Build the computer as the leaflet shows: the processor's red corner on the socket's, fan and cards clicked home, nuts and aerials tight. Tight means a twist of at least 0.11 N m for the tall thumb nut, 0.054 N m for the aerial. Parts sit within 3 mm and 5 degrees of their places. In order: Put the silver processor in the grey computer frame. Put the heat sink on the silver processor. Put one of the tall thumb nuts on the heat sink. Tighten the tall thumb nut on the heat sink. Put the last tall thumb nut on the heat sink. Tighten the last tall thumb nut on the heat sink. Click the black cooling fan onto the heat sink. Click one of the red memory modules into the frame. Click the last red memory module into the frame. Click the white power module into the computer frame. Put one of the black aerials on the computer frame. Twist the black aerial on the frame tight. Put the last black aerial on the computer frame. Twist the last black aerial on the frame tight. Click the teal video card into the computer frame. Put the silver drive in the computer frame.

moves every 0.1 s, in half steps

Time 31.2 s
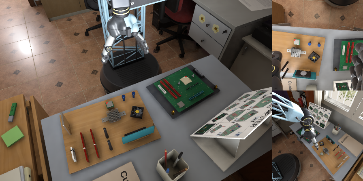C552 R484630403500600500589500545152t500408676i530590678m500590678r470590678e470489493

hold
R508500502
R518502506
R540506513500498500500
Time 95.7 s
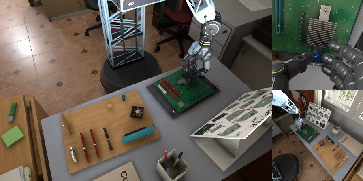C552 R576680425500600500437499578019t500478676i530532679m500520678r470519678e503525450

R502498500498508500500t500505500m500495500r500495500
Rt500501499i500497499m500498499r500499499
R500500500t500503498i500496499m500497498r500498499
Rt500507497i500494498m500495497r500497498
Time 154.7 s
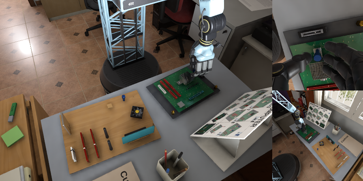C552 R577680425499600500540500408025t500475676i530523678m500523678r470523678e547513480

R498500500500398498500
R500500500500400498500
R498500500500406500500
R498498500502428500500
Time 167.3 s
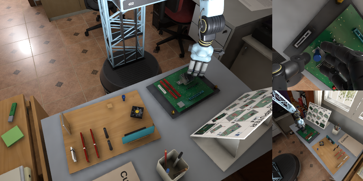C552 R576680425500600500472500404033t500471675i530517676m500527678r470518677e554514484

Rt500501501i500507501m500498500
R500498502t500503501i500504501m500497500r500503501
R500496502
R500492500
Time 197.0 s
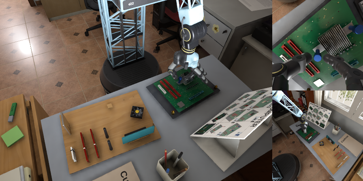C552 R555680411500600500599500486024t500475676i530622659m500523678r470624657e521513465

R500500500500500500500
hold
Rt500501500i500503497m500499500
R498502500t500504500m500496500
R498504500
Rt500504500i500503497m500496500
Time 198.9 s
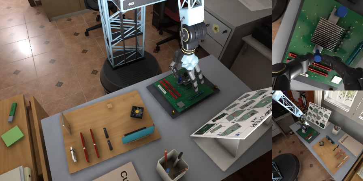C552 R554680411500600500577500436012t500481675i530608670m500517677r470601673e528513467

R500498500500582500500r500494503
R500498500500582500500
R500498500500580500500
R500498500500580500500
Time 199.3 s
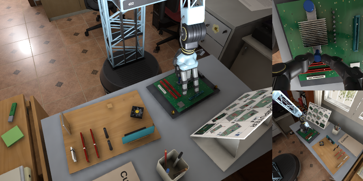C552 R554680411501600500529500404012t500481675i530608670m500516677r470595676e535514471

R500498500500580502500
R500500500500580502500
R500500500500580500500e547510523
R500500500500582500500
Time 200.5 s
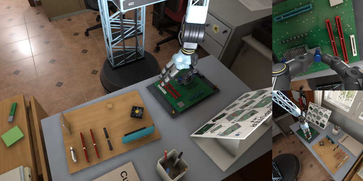C552 R554680412500600500402500481012t500481675i530608670m500517677r470595676e560521483

R500500498500582500500
R500500498500582500500
R500500498500580500500
R500500500500580500500
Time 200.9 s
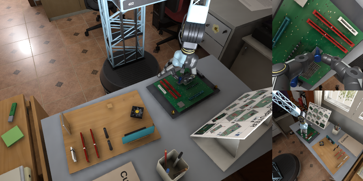C552 R554680412500600500410500544012t500481675i530608670m500517677r470595676e567525487

R500500500500580500500
R500500498500578500500
R500500498500572500500e537528521
R500500498500556500500
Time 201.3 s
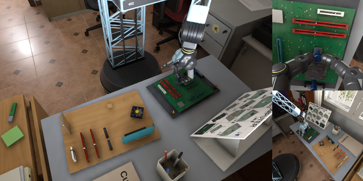C552 R554680412500600500447500585012t500481675i530608670m500517677r470595676e574529491

R500500500500536502500
R500500500500518500500
R500500498500506500500
hold
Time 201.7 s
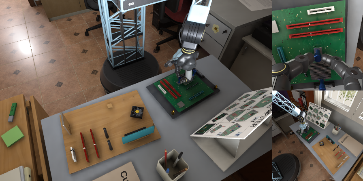C552 R555680412500600500463500593012t500481675i530608670m500517677r470595676e577532492

hold
R500496500t500505498m500491497
R500494500t500501500m500499500
Rt500499500m500501500
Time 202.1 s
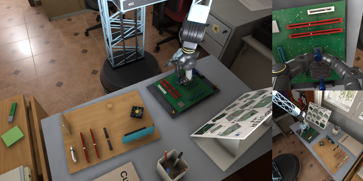C552 R555680411500600500463500593014t500481675i530608670m500519678r470595676e577531493

R500496500500498500500
R500498500500488500500t500499499m500500499
R498498500500472500500t500499500
R498500500500444500500t500497500m500502500
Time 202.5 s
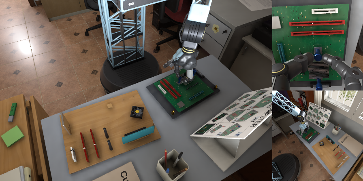C552 R555679411500600500451500587017t500479675i530608670m500520678r470595676e575530492

R498500500500420500500m500502500
R500500500500408500500t500498500i500501499r500502499
R500498500500404500500t500498500i500509494m500502500r500515492
R500498500500400500500t500498501i500510493r500517491
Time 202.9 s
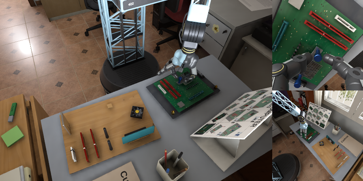C552 R555680411500600500412500547021t500477675i530610669m500522678r470599674e568525488

R500498502500398500500i500511491r500516490
R500500502500398500500i500509492r500513490
R500500500500398500500t500499500i500507494r500511491e457478475
R500500500502398500500i500505496r500509492
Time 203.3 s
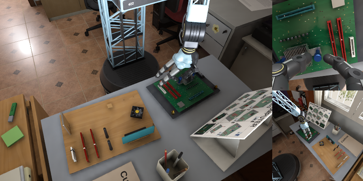C552 R555679411500600500406499467024t500475676i530623658m500523678r470620661e558519483

R500500500502398500500r500506495
R498500500500398498500
R498500500500398498500
R498500500500398500500
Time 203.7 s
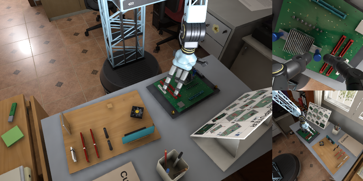C552 R554680411500600500445500417024t500475676i530625657m500523678r470625657e548516478

R500500500500398500500
R500498500500398500500
R498498500502400500500
R500500500502400500500
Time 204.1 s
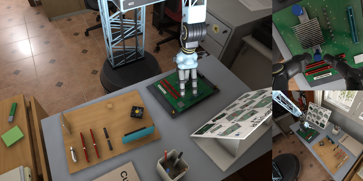C552 R554680411500600500523500403024t500475676i530625657m500523678r470625657e538514473

R500500500500398500500
R500500500500398498500
R500500500500398498500
R500500500502402500500
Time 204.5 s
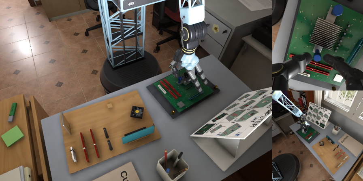C552 R555680411500600500577500436024t500475676i530625657m500523678r470625657e528513468

R500498500500410500500e464500483
R500498500500430500500
R498498500500454500500
R498500500500478500500
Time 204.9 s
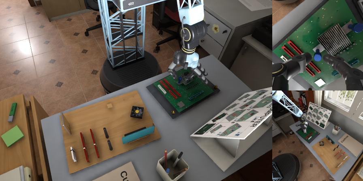C552 R554679411500600500599500483024t500475676i530625657m500523678r470625657e522513465

hold
hold
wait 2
R500502500t500503500m500497500
R502504500t500504500m500496500
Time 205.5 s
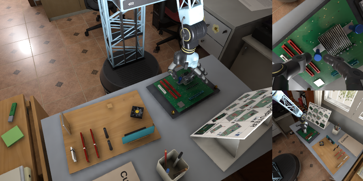C552 R554680411500600500599500486023t500475676i530625657m500522678r470625657e522513465

R502504500t500504500m500496500
Rt500504500m500496500
Rt500501500m500499500
Rt500503499i500499501m500496498r500498502
Rt500507498i500496504m500489496r500494505
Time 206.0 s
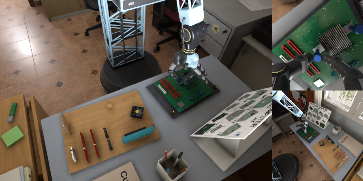C552 R555680411500600500599500485015t500479676i530624657m500518678r470624657e522513465

Rt500510496i500492507m500484494r500493506
Rt500510496i500491507r500492506
R500500500500510500500t500511496i500492506m500485494r500492506
R500498500500522500500i500492506r500492506
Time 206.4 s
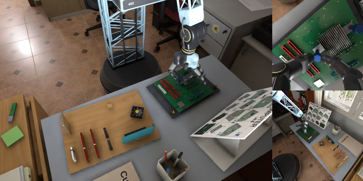C552 R555680411500600500599500483012t500480675i530614665m500516677r470615664e522513465

R500498500500544500500i500492505r500492505
R500500500500562500500i500492505r500492505
R500500500500574500500r500492505
R500498502500580500500i500494504r500492505
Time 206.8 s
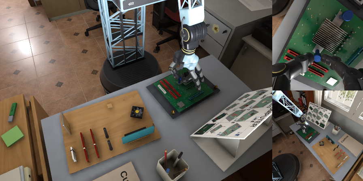C552 R554680411500600500584500446012t500481675i530606671m500516677r470605671e527513467

R500498502500582500500i500494503r500492504
R500500502500580500500
R500500502500580500500r500495502
R500500500500580500500i500497501r500496502
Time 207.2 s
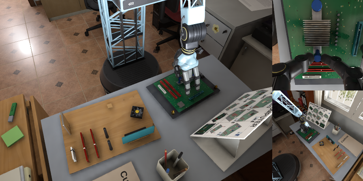C552 R554680411500600500541500409012t500481675i530600674m500516677r470597675e534513471

R502500500500580500500i500496502
R502500500500582500500
R502500500500582500500
R500500500500580500500
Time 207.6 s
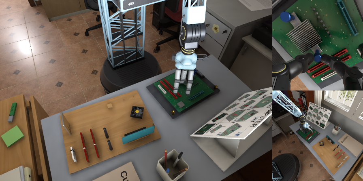C552 R554680411500600500484500401012t500481675i530596676m500516677r470594677e542515474

R500500500500580500500
R502500500500580500500
R502500500500580500500e549514525
R502498500500580500500
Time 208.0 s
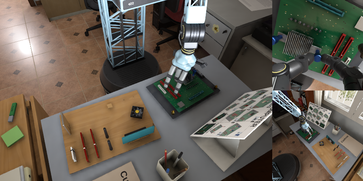C552 R554680412501600500433500426012t500481675i530596676m500516677r470594677e550517478

R502500500500582502500
R500500500500582502500
R500500500500580500500
R500500500500580500500
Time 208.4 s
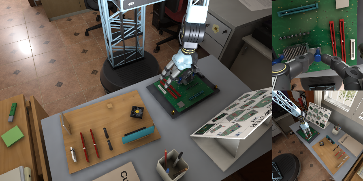C552 R554680412500600500403500475012t500481675i530596676m500517677r470594677e559520483

R500500500500580500500
R500500500500580500500
R500500500500582500500
R500500498500582500500
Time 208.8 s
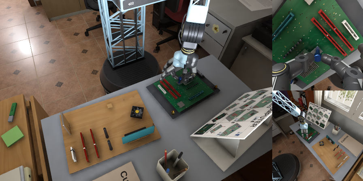C552 R554680412501600500405500532012t500481675i530596676m500517677r470594677e566524487

R500500498500580502500
R500500498500580502500
R500500500500578500500
R500500500500572500500
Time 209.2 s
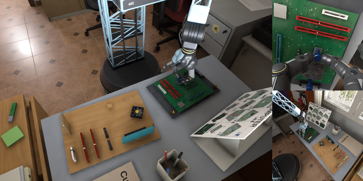C552 R555680412500600500438500579012t500481675i530596676m500517677r470594677e573529490

R500498498500554500500e526520515
R500500500500534500500
R500500500498516500500
hold
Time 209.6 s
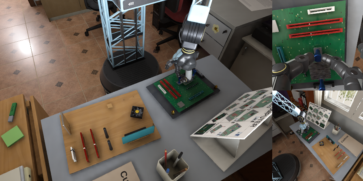C552 R555680412500600500463500593012t500481675i530596676m500517677r470594677e577531492

hold
R500496500t500507497i500499500m500488495
R500494500t500502499m500496499
Rt500499500i500501500m500501500
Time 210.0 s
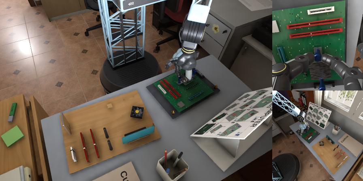C552 R555680412500600500463500593013t500481675i530595676m500517678r470594677e577531493

R500496500500498500500i500501500
R500498500500488500500t500499500
R500498500500472500500t500499500m500500499
R498500500500444500500t500497500m500502500
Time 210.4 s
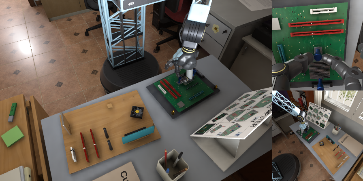C552 R555679412500600499454500589016t500479675i530596676m500519678r470594677e576530492

R498500500500420500500m500503500
R500500500500408500500i500502499m500502500r500502499
R500498500502404500500t500498500i500515492r500516492
R500500500502400500500t500498500i500520487m500501500r500517491
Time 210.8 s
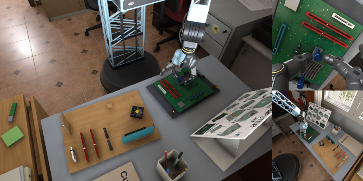C552 R555680412500600500411500547021t500477675i530601674m500522678r470599675e568524488

R498500498500398500500i500519487r500516490e457476477
R498500500500398500500i500512491r500513491
R500498502500398500500i500510493r500513490
R500498500500398500500i500506495r500509492
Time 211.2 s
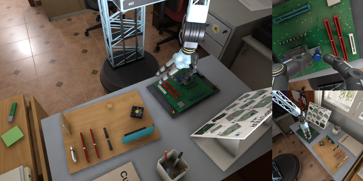C552 R554680412499600500401499484023t500475675i530619661m500522678r470618663e559520483

R500498498500398498500
R500500500500398498500i500501499r500504496
R498500500500398500500i500503497r500505496
R498500502500398500500
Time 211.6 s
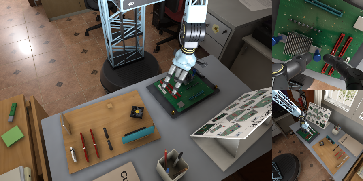C552 R554680411500600500437500422023t500475675i530622660m500522678r470620661e548516478

R500500502502398500500
R500498498502400500500i500504496
R500498498500400500500
R500500500500398500500
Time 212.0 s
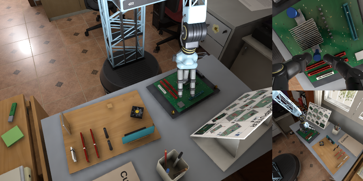C552 R554679411500600500514500401024t500475675i530622659m500522678r470625657e539514473

R498500502500398500500
R500500500502398500500
R500500500502398500500e455498479
R500500500500402498500
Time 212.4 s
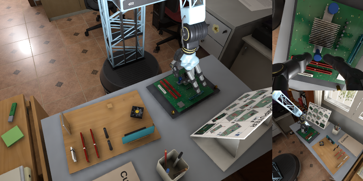C552 R554680411499600500577501436024t500475675i530622659m500522678r470625657e529513468

R500498500500410498500
R500498500500430500500
R500500500500454500500
R500500500500478500500
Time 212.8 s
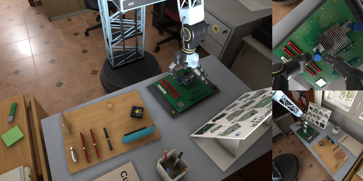C552 R555679411500600500599500483024t500475675i530622659m500522678r470625657e523513465

hold
R500500500
hold
R500500500500500500500
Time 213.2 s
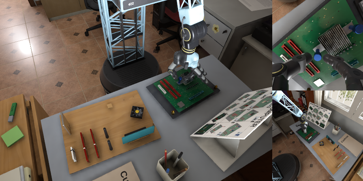C552 R554679411500600500599500486024t500475675i530622659m500522678r470625657e522513465

hold
R500500500t500502500i500503497m500498500
R500504500t500504500m500496500
Rm500496500
R500504500t500504500i500503497m500496500
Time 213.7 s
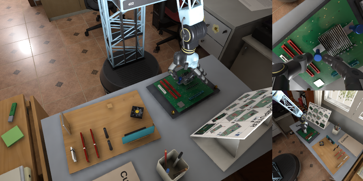C552 R554680411500600500599500486019t500478675i530621660m500520678r470625657e522513465

Rt500504500m500496500
Rt500501500i500503497m500496499r500499501
Rt500505498i500500499m500490496r500496504
Rt500509496i500496503m500484493r500492506
Ri500494505r500492507
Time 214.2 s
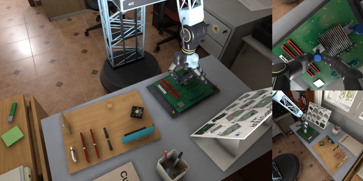C552 R554680411500600500599500486013t500480675i530618663m500517678r470623659e522513465

Rt500510496i500495504m500484493r500492506
Ri500496503m500484494r500492506
R500498500500510500500r500492506
R500498502500522500500i500497502r500498502
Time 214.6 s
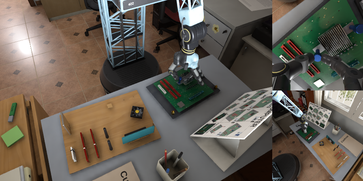C552 R554680411500600500599500484012t500481675i530610669m500517677r470608670e522513465

R500500502500542500500
R500500502500560500500
R500500502500574500500i500499500r500498501
R500498502500578500500
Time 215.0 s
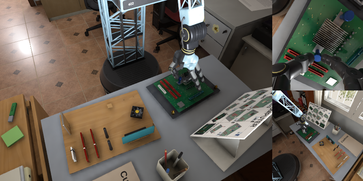C552 R554680411500600500589500454012t500481675i530608670m500517677r470608670e527513467

R502498500500580500500i500497502r500497502
R502498500500582500500i500494503r500497502
R500500500500582500500
R500500500500582500500i500497502r500499500
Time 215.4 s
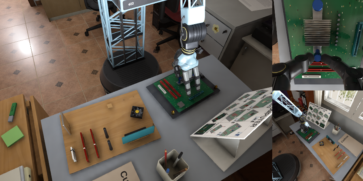C552 R554680411500600500543500410012t500481675i530602673m500516677r470604673e534514471

R502498500500582500500i500496502
R502498500500582500500r500499500
R502500500500580500500i500499500r500496502e545508523
R502500500500580500500i500499500r500495502
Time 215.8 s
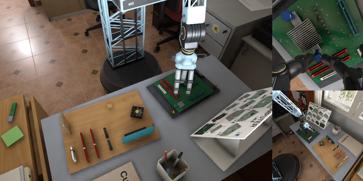C552 R554680411500600500486500401012t500481675i530598675m500516677r470602673e542515474

R502498500500582500500i500498501
R502498500500582500500i500497501r500496502
R502500500500580500500i500497501r500496502
R502500500500580500500
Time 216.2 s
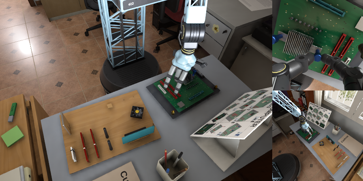C552 R554680412500600500434501425012t500481675i530596676m500517677r470597676e550517479

R502500500500582500500
R502500500500582502500
R502500498500580502500
R502500498500580500500
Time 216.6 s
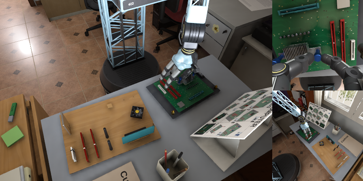C552 R554680412500600500404500473012t500481675i530595676m500517677r470595676e559520483

R502500498498582500500
R502500498498582500500
R500500498500582500500
R500500498500582500500e543526521
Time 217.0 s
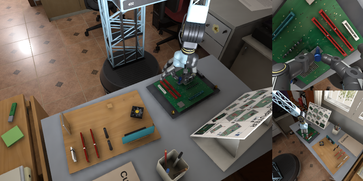C552 R555680412500600500405500531012t500481675i530595676m500517678r470595676e566524487

R500500498500580500500
R500500498500580500500
R498500498500578500500
R498500498500574502500
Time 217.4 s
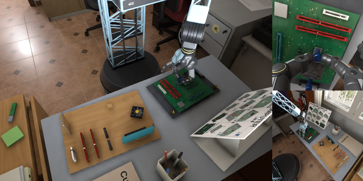C552 R555680412500600500437500577012t500481675i530595676m500517678r470595676e573529490

R500498498500556502500
R498500498500536500500
R498500498500518500500
hold
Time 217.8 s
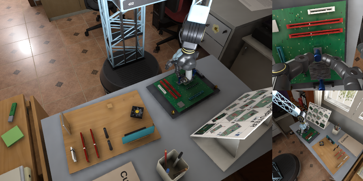C552 R555680412500600500462500593012t500481675i530595676m500517678r470595676e577532492

hold
R498496498t500508498m500487495
R500494500t500503499m500495498
R500494500t500499500m500501500
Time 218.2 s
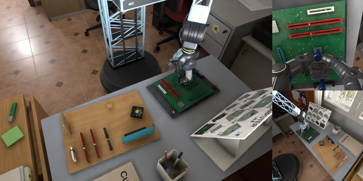C552 R555680412500600500463499593013t500481675i530595676m500517678r470595676e577531493

R498496500498498500500
R498498500500486500500e498498500
R500500500500470500500t500499500m500500499
R500500500500444500500t500497500m500502500
